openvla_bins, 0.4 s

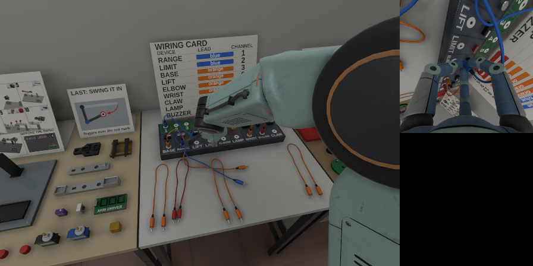R 49 -5 699, 9 14 99, -7 -99 15, 11, tips 0 -17 146, 15 3 146, -7 -2 142. Base. Camera 598, 0 -70 -72

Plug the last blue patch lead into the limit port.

124 134 143 134 123 152 0 128 128 128 128 128 128 128 128 128 128 128 128
